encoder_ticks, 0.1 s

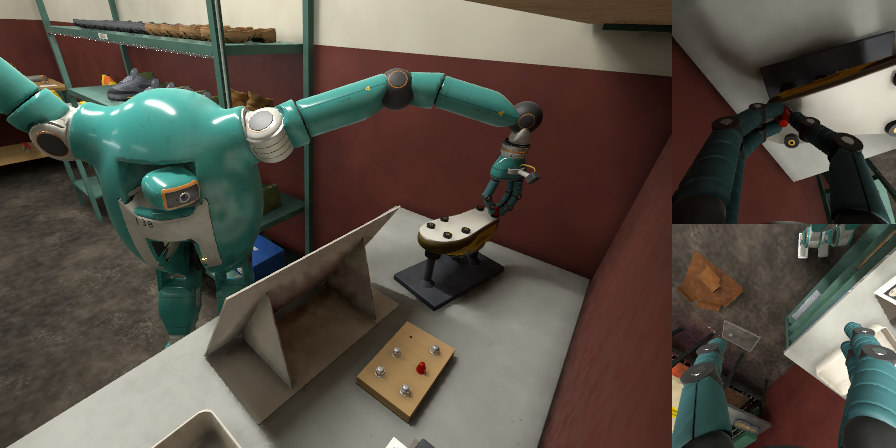R joints -5 147 35 84 -36 101 114, 365 -306 467, 0 0 -100, 0 100 0, 126, tips 0 -75 146, 12 74 147, -12 74 147. L joints 68 120 -108 46 -41 78 -145, 97 828 197, 0 1 -100, 23 -97 -1, 5, tips 0 14 144, 12 -8 146, -12 -9 146. Torso joints 478. Base. Camera 850 334 600, -86 8 -51, 7 100 4
1996,3718,2445,3000,1644,3200,3343,126,0,-75,146,12,74,147,-12,74,147,2822,3412,820,2576,1578,2932,402,5,0,14,144,12,-8,146,-12,-9,146,478,0,0,2048

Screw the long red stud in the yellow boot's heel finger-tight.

1996,3717,2445,3000,1643,3200,3343,126,0,-75,146,12,74,147,-12,74,147,2819,3418,850,2562,1559,2959,401,6,0,15,144,12,-10,146,-12,-10,146,478,0,0,2048
